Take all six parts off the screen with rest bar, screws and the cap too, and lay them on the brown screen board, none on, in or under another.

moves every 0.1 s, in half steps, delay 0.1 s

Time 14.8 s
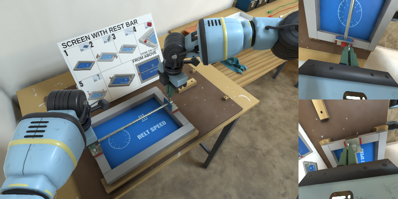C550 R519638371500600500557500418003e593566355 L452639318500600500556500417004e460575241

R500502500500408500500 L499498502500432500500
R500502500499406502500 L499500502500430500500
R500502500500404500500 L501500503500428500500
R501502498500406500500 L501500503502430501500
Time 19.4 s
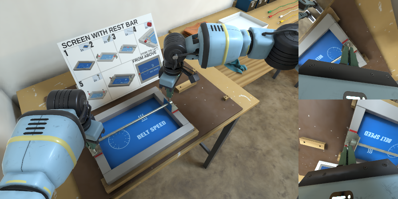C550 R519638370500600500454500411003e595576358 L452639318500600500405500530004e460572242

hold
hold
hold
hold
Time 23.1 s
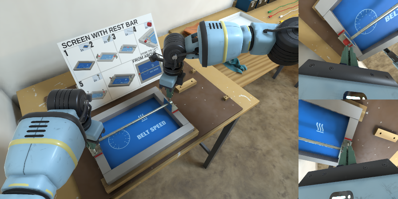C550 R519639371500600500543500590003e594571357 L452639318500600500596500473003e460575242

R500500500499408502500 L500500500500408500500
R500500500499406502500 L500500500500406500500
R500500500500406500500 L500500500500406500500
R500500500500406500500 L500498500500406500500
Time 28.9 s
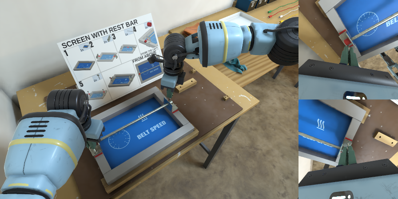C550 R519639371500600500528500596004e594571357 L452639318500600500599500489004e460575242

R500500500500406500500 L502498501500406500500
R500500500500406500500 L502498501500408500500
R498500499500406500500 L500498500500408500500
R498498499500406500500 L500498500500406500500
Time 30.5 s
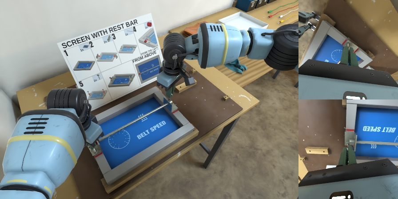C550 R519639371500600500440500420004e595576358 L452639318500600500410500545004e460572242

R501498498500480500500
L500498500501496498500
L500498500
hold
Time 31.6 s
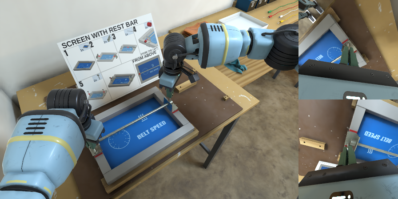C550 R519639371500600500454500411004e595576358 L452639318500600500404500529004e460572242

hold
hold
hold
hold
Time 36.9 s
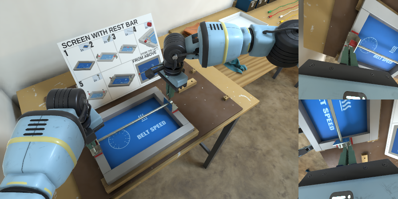C550 R519639371500600500437500578004e594574358 L452638318500600500566500575003e460573242

R498496499500406500500 L501500498500406500500
R499494497500408500500 L500500500500406500500e501494503
R501494498500406500500 L500500500500408500500
R501496498500406500500 L502500501500408500500
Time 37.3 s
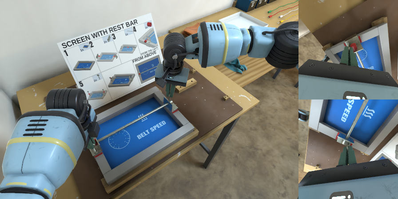C550 R519639371500600500402500520004e595575358 L452638318500600500502500600003e460573242

R501496498498406499500 L500500500500406500500
R498494499498406499500 L502500501500406500500
R498494499499406502500 L502498501500406500500e501492503
R500496500499406502500e502494501 L502498501500406500500
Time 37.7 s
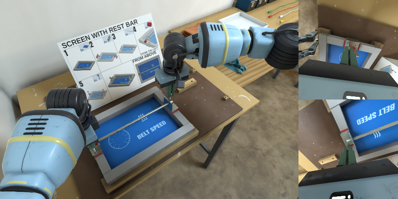C550 R519638371501600500412501452004e595576358 L452638318500600500437500578003e460573242

R500494500500412500500 L502498501500412500500
R500492500500446500500 L500498500501446498500
L500500500501480498500
hold
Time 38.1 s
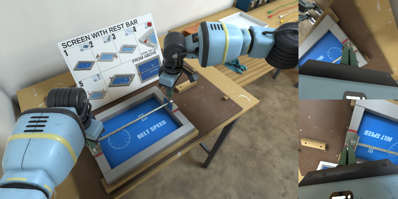C550 R519638371500600500453500412004e595575358 L452638318500600499405500531003e460571242

R500496500
hold
hold
R498500499 L502502501
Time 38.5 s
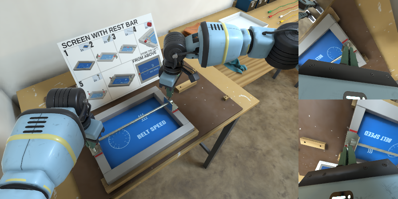C550 R519638371500600500454500411004e595575358 L452638318500600500404500529003e460572242

R498502499 L502504501
R498502499 L502504501
L502504501
R498498499499498502500
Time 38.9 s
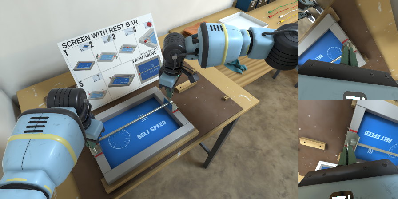C550 R519639371501600500454500411004e594576358 L452638318500600500404500529003e460572242

hold
hold
R498498499500500500533 L502504501500500500534
hold
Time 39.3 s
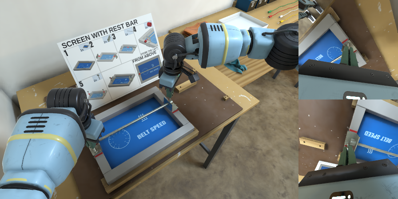C550 R519639371500600500454500411004e594576358 L452638318500600500404500529003e460572242

hold
hold
R502500501
hold
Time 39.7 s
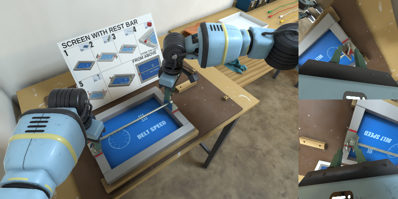C550 R519638371500600500454500411037e594576358 L452639318500600500404500529037e460572243

R500502500500508500500 L500500500500508500500
R500500500500544500500 L500500500500544500500
R500500500500582500500 L500500500500582500500
R502500501500602500500 L500500500500600500500
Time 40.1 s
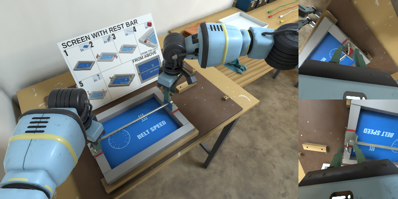C550 R519639371500600500436500423037e594576358 L452639318500600500413500550037e460572243

R502500501500606500500 L500500500500606500500
R500500500500606500500 L498500499500606500500e499498497
R498500499500604500500 L498500499501606498500
R499500497500604500500 L498500499501606498500
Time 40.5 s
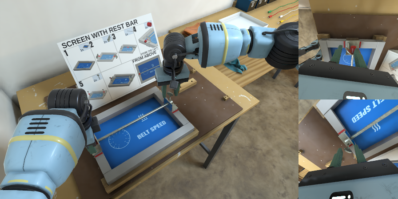C550 R519639371500600500400500491037e594575358 L452639318500600500473500596037e460573242

R501500498500606500500 L498498499500606500500
R503502499500606500500 L500498500500604500500
R502500501500606500500e500488500 L502498501500604500500e500498500
R500498500500606500500 L502498501500606500500
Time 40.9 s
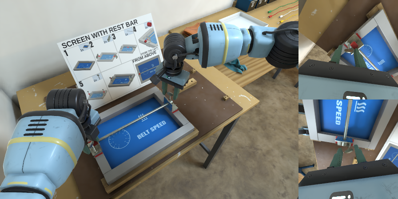C550 R519639370500600500423500564037e594575358 L452639318501600500549500587037e460574242

R498500499502604501500 L501498498500606500500
R500500500500604500500 L501500498500606500500
R500500500500606500500 L499500502500606500500
R500500500500606500500 L499500502500606500500e501498498
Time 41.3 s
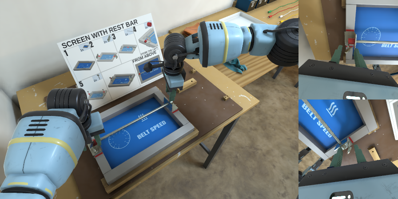C550 R519639371500600500490500600037e594572358 L452638318500600499596500526037e460574242

R500500500500598500500 L500502500501598498500
R501498503500562500500 L500500500501560498500
L501502498500522500500
R500500500500504500500
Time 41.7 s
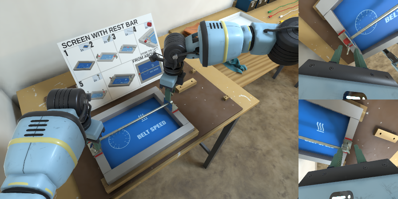C550 R519639371500600500546500589037e594571357 L452639318500600500596499471037e460575242

hold
hold
hold
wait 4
R500502500500500500463 L500500500500500500463
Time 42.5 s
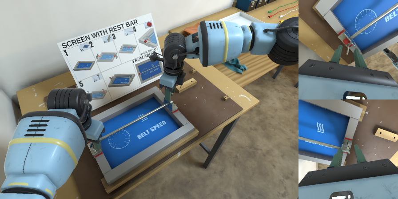C550 R519639371500600500546500589037e594571357 L452639318500600500596500470037e460575242

hold
R500500500
hold
hold
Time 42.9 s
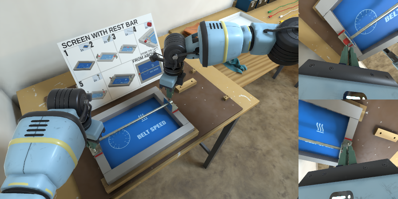C550 R519639371500600500546500589004e594572357 L452639318500600500596500470004e460575242

L500500500
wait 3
R498498499500460500500 L500500500500462500500
R498496499500422500500 L502500501500422500500
R498496499499408502500 L500500500500406500500
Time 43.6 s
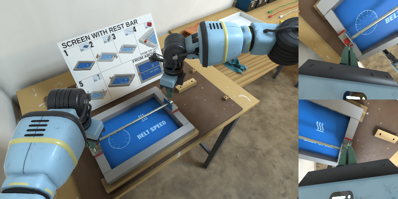C550 R519639371500600500536500593004e594572357 L452639318500600500598500481003e460575242

R498498499499406502500 L500500500500406500500e501492503
R498498499499406502500 L498500499500406500500
R498498499499406502500 L500500500500406500500
R498496499497406501500 L500500500500406500500
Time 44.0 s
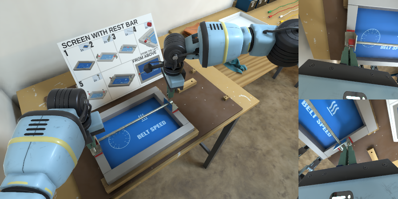C550 R519639371500600501468499595004e594573358 L452638318500600500588500548003e460574242

R498496499498406499500 L500498500500408500500
R498496499500406500500 L500498500500408500500
R499496497499406502500 L500498500500406500500e501492498
R501496498499408502500 L501498498500406500500
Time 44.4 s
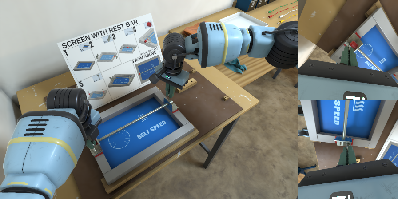C550 R519639371501600500414500552004e594574358 L452638318500600500537500593003e460574242

R500494500500408500500 L501496498500406500500
R500494500500406500500 L501498498500406500500
R501494498500406500500 L499498497500406500500
R503496499500406500500e503494502 L500498500500406500500e502492501
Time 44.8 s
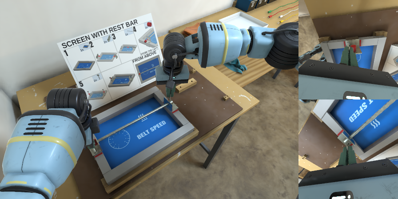C550 R519638371500600500401500485004e595575358 L452638318500600500468500595003e460573242

R502496501500406500500 L500496500500406500500
R500496500500406500500 L500496500500406500500
R500496500500414500500 L500496500500414500500
R500496500499446502500 L500496500500446500500
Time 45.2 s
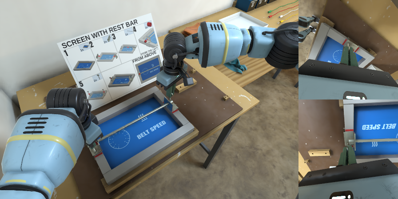C550 R519638371501600500434500425004e595575358 L452638318500600500414500552003e460572242

R500496500499480502500 L500496500500480500500
hold
hold
R501500498502484501500 L502500501502490501500
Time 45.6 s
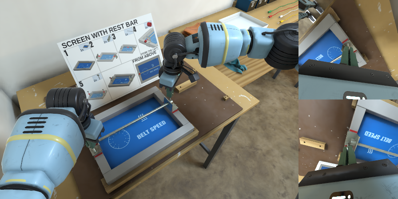C550 R519638371500600500454500411004e595576358 L452638318500600499404501529003e460572242

R501502498502470501500 L502502501502482501500
R501500498500476500500 L501502498500488500500
L501502498
hold
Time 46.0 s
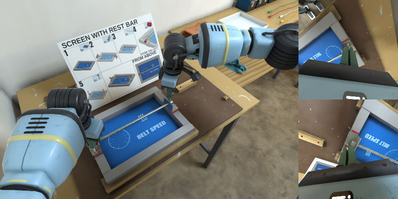C550 R519639371500600500467500405004e595576359 L452638318500600500402500522003e460572242

hold
hold
R500500500500500500533 L500500500500498500534
hold
hold
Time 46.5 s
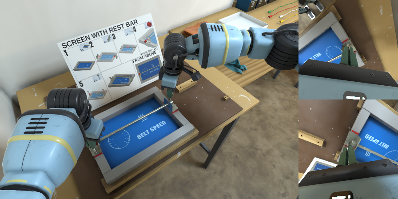C550 R519639370500600500468500405011e595576358 L452638318500600500402500521007e460572242

hold
hold
hold
R502500501500508500500 L500500500500508500500
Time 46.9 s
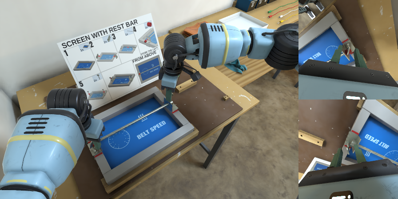C550 R519639370500600500468500405037e595576358 L452639318500600500402500521037e460572242

R500500500500546500500 L500500500500548500500e501494498
R500498500499588502500 L500500500500588500500
R500498500499608502500 L500500500500608500500
R502500501500612500500 L500502500500612500500
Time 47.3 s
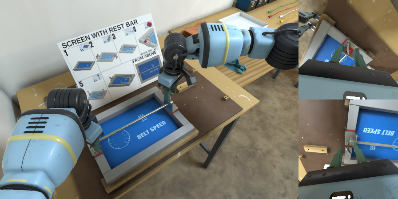C550 R519639370500600500431500428037e595576358 L452639318500600500420500560037e460572242

R500498500500612500500 L500500500500612500500
R500498500500612500500 L500500500500612500500
R500500500500612500500 L500500500500612500500e500498500
R500500500500612500500e498488496 L498500499500612500500
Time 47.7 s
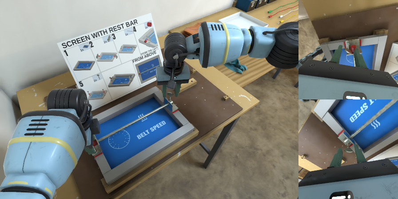C550 R519639371500600500400500503037e595575359 L452639318500600500491500600037e460574242

R500500500500612500500 L500498500500612500500
R498500499500612500500 L501500498500612500500
R498502499500612500500 L501502498500612500500
R500498500500612500500 L500500500500612500500
